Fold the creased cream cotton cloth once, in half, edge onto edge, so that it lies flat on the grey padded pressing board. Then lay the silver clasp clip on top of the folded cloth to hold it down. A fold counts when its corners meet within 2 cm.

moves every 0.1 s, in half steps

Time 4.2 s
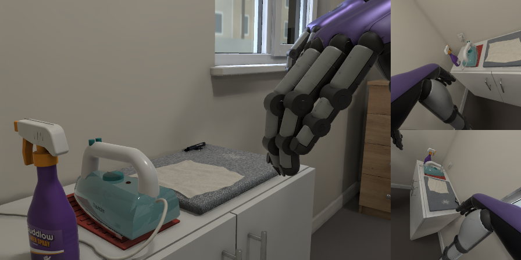C512 R602517526500600500400500492168t526482716i537682718m507683719r478684713l451681680e753424568 L553534364500600500600500508168t526518716i537318718m507317719r478316713l451319680e606518262

R503500501 L502498499
Ri499500500m500497500
Ri496500500m500466497r500482502l500496502
Ri493500499m501424474r501428488l503461511
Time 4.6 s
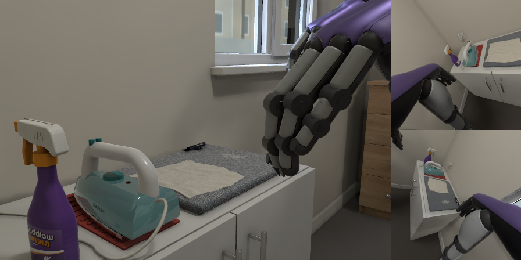C512 R602518526500600500400500492161t526482716i534682718m507656717r478668714l451676683e753424568 L553534364500600500600500508168t526518716i537318718m507317719r478316713l451319680e606518262

Ri492500499m503409433r503399448l510407492
Ri494501499m503438428r504420408l513398442
Rm503477452r504466429l508441421
Ri499500500m501495483r501495469l501487443
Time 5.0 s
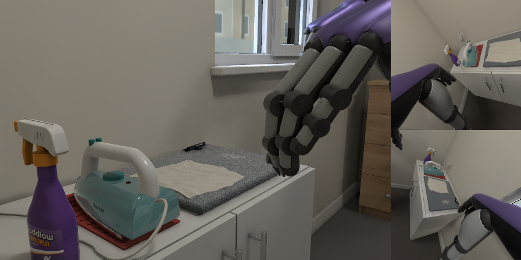C512 R602517526500600500400500493122t526481716i526683717m511576639r482569624l463566618e753424568 L553534364500600500600500508168t526518716i537318718m507317719r478316713l451319680e606518262

Rm500499490l500501481
Rm500500493r500500496l501500496
Rm500500495l501500497
Rr500500496 Li498500500m500517500r500506501
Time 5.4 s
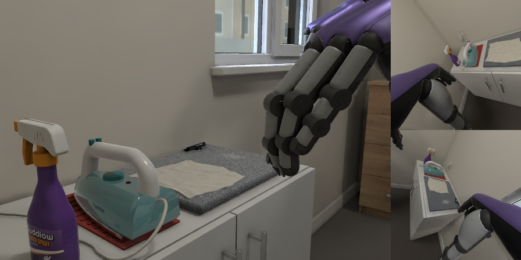C512 R602518526500600500400500492122t526481716i526683717m511576631r483569620l463567608e753424568 L553534364500600500600500508168t526518716i537318718m507317719r478316713l451319680e606518262

Rr500500497l501501498 Li494500500m500560486r499540498l502522509
Rr500501497l501501498 Li492500499m502593447r502598464l508574505
Rl500501498 Li493500499m504577422r504598421l512606464
Rl500501499 Lm503536440r503556418l509577420
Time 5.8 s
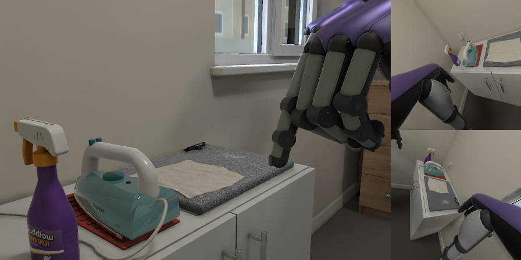C512 R602518526500600500400500492122t526481716i526683717m511576630r483570616l463568604e753424568 L553534364500600500600500508123t526519716i528318717m510420650r481427650l461423661e606518262

Lr502513454l503528432
Lm500502489r501501487l500498468
Lm500500492r501500496l501500494
Lr501500496l501500497
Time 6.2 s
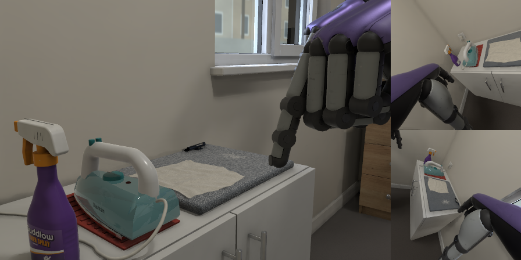C512 R602518526500600500400500492122t526481716i526683717m511576630r483570616l463568604e753424568 L553534364500600500600500508122t526519716i527318717m510424631r483431622l463432610e606518262

Lr500500496l501500497
Lr500500496l501500497
Lr500500497l500500497
Lr500499497
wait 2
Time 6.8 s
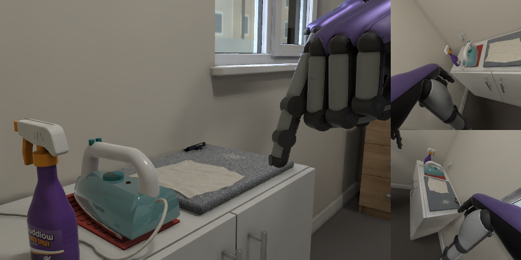C512 R602518526500600500400500492122t526481716i526683717m511576630r483570616l463568604e753424568 L553534364500600500600500508122t526519716i527318717m510423630r483430616l463432605e606518262

hold
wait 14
R493498495500498500500t500502501i500498501 L500498504499506503500t500498501i500501501e502496487
R482500487501496502500t500504501i500496501 L496498509497514504500t500496501i500503501e502482478
R474502482503494501500i500496501 L491498509497518506500e503470469
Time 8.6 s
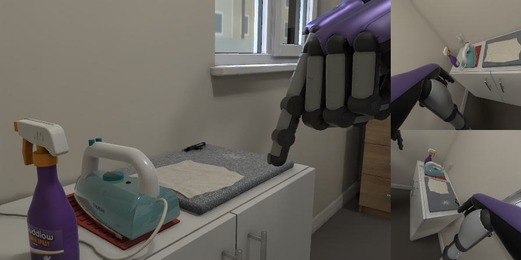C512 R599518525500600500400500491118t526483716i526679719m511576630r483570616l463568604e750424569 L552535365499600499600501503120t527517717i527319718m510423630r483430616l463432605e606515260

R472504479503494501500t500505501i500497501 L490496510497520506500t499495501i499504501e506462462
R471502477501494502500t500504501i499500500m500500499r500500499l500500499 L491496509498522508500i499503501e508460457
R469500476500492504500i500501499m500501500l501500500 L491496512498524508500t500497501i500505501e509462458
R465502474500492504500t500502500i500499499 L491500512499526507500t500497500
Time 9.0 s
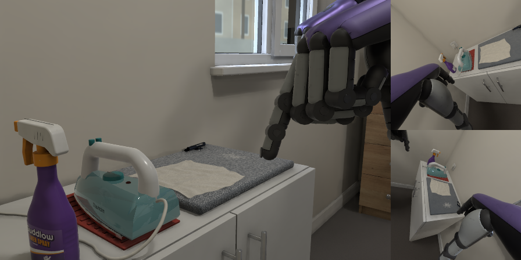C512 R593519520501600502401501486110t527488718i526672720m511576630r483570615l463568604e739422572 L549535367493600494599506487112t526512718i526325719m510423630r483430616l463432605e606504254

R459502472500492504500i500500499l500500501 L488496516500526509500i500505500
R459504468500492504500t500501499i500504498 L489498513499528510500
R457504469501490506500t500504500i500502498m500499500 L489498513499530510500t501495500i500505500e510510474
R457504469501490506500t500505500i500501497e407504513 L488496516499530510500t500494499i500504500
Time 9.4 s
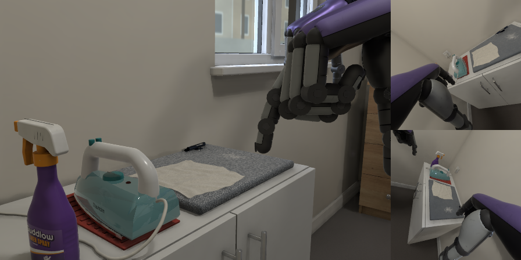C512 R583520514500600504402501480104t527492718i526667722m511577630r483570615l462568604e725422575 L546535370486599492593510466104t526507719i526331719m510423630r483430616l463432605e607503249

R456504470498490505500t500505500i500510497l501500500 L486496517499530510500t500502500
R452502467498490505500t500504500 L484496516497532511500t500491502i500514501m501501496r500499496l501499497
R451504465499490507500t500508500e404496501 L484500516497532511500t500492500i500505500m500501500r500500499l501500500
R450506464499490507500t500504500 L484500516499534510500t500493499i500503500m500500501r500500501l500500501
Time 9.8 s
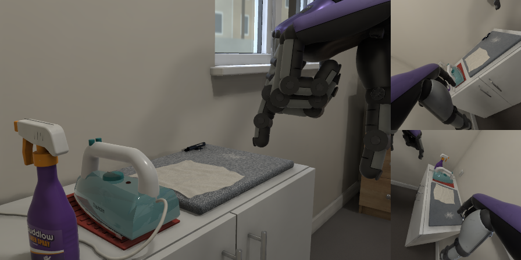C512 R574521508500600506404502474102t527498718i526677719m511576630r483570615l463568604e710420575 L542535373479597491584514447092t526501719i526342720m511424628r483430614l463431603e609503246

R452504463499490507500t499507500 L485498515499534510500t500496498i500501499
R450506464498490508500t499504500 L484498516498534513500t500493499
R448506465498488508500t500507500 L483498519498534513500t500495500i500504500
R450506464498488508500t500501500i500494501e415494479 L484500516498536513500t500495500i500506500
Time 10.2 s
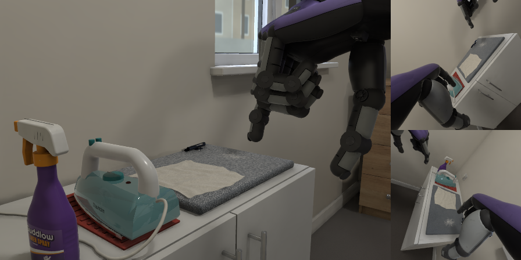C512 R561523499499600509406502465094t526506718i526677719m511576630r483570615l463568604e694418572 L537535377469595494564516424082t527492718i527344719m511424630r483430616l462432605e610504243

R450506464498490508500t500508501i500486503m500500495r500501496l500500496 L484500516497536511500t500495500
R449504466499490510500t500505500i500492500m500501500r500500501l501500500 L484498516497534511500i500505500
R448502469499490510500t500508499i500492499m500500501r500500502l500500501 L482496517500534512500t500493500i500505500
R448504469498490508500t500507499i500494498 L484498516500534512500t500496500i500505500
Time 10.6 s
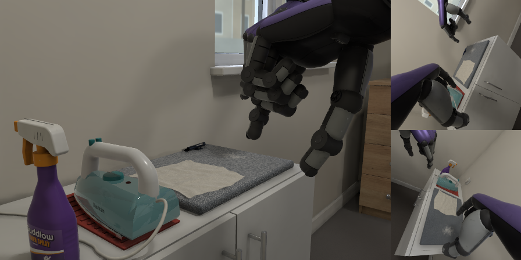C512 R549525492497599511409502458080t527514718i526664720m511576629r483570615l463568604e681414566 L532535382461592498540515410072t527486718i527352719m511424630r483430616l462432605e611504242

R447504466498490508500t500509500i500490500 L484500511497534511500t500493500i500505500
R447504466498490508500t500508500i500488500 L482498512497534511500t500496500i500505500e499506503
R449504466498490508500i500487500l501500500 L482496512497532511500t500493500i500505500
R451504465499490507500t500501500i500488500 L483496510497530511500t500496500i500505500
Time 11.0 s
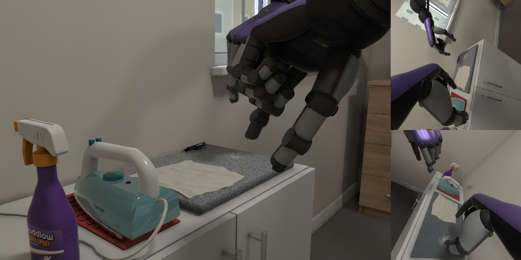C512 R539526486496599512412502452064t526523718i527651719m511576630r483570616l462568604e668414561 L528535384455589504517513402063t527480718i527357719m511424630r483430616l462432605e610503242

R453502465499490507500t500505500i500488500 L484498511498530508500t500493500i500505500
R453504465499490507500t500508500i500488500e426506466 L483500514498530508500t500496500i500505500
R455504468498492508500t500504500i500495500m500500499r500500498l500500499 L484500513496528509500t500493500i500505500
R458502471498492508500t501513499i501487499m500500495r500500495l500501496 L487498514495526507500t500497500i500505500
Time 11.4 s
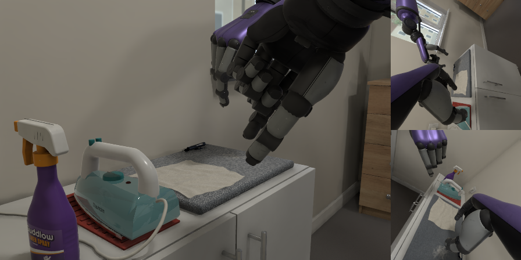C512 R527528477494599513417502445049t527530718i527635719m511576629r483570615l463568604e656414555 L524535388450586513490510401052t527472718i527365719m511424630r483430616l462432605e609504245

R460502474499492507500t500502500i500495500m500500501r500500501l501500500 L488500511495526507500t500493500i500505500
R462502473498492505500t499502500i499496500r500500502l501499502 L485500511495524507500t500497500i500505500
R465502474498492505500t499501500i499497500e437532482 L487502510495522507500t500493500i500505500
R469502478498494505500t500504500 L487500510497520506500t499496500i499505500
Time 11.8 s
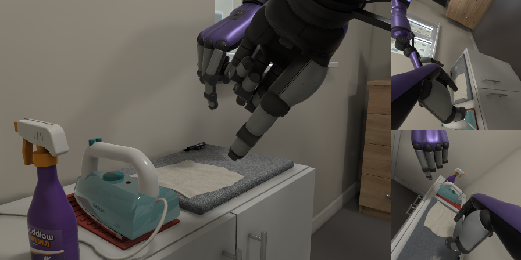C512 R518529471492599514420502440041t526535717i526628719m511576630r483570615l463568604e647417551 L520536391449583520470505405043t527466718i527371720m511424630r483430616l462432605e607505250

R472502479498494505500t500506500i500496500 L490496510497518506500t499496500i499505500
R475500480498494505500i500496500e448540488 L490498508496516505500t500495500i500505500
R478500485500496504500t500508499i500494499m500501498r500500498l500501498e451548498 L492500507496512505500t501493499i501506499m500500499r500500499l501500499
R489500492t500501500i500498500m500501500r499500500l500501500 L496500505497506502500t501486498i501513498m500500495r500500495l501499495
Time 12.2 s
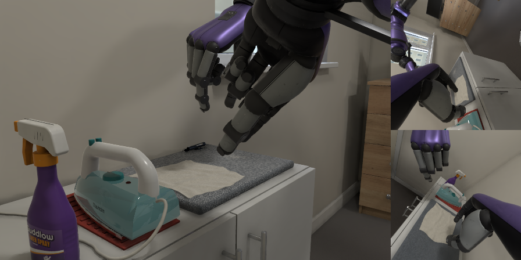C512 R513529468490599514422502437033t526541717i527624719m511576630r483570615l463568604e641422550 L518536392448582525458502409035t526460718i527375720m511424630r483430616l462432605e606506255

R498498497497498504500r500500501l500500501 Lt500499500i499501500m500500501r499500500l501500500
R503494498r500500501 Lr500500502
Rm500500501 Lt500506501
hold
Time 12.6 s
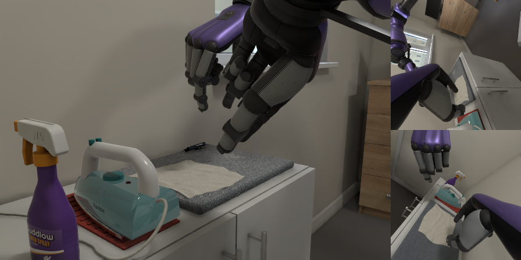C512 R511529467489598514423500436032t526542717i527624719m511576630r483570616l462568605e640423551 L518535393448582525457500410031t526457717i527377719m511424630r483430616l463432604e605505256

Lt500501500
R504496500 L504496500
R505496502 L504494500
hold
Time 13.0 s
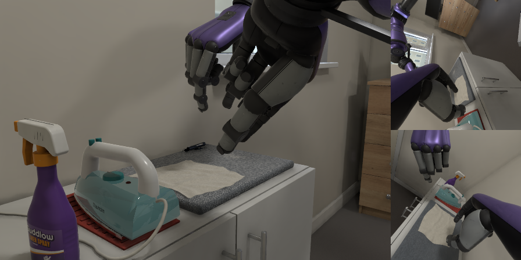C512 R512529467489598513423500436032t526542717i527624719m511576630r483570616l462568605e641423551 L518535393448582525457500410031t527458717i527377719m511424630r483430616l463432604e605505256

hold
hold
R504496500
R504494500 L503496501
Re475518484 Le493510513
